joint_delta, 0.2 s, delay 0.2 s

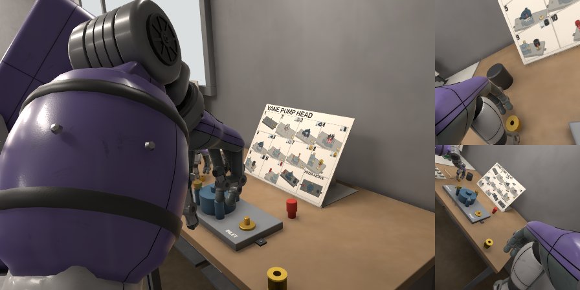R joints 143 86 -54 123 -66 100 -159, 332 -300 322, 0 0 -100, 91 42 0, 52, tips 15 13 124, 23 80 125, 6 81 125, -10 40 66. L joints 120 55 -95 64 66 -56 48, 664 455 34, -1 0 -100, -87 -49 0, 39, tips 15 -19 124, 24 -74 126, 6 -74 125, -10 -40 66. Torso joints 356. Base. Camera 174 -637 517, 44 85 -30, 87 -48 -7

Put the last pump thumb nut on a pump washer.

R500500500500500500500501t500499500i500500500r500500500 L478492500487490519512499t500500500i500500500m500500500r500500500 B500500500
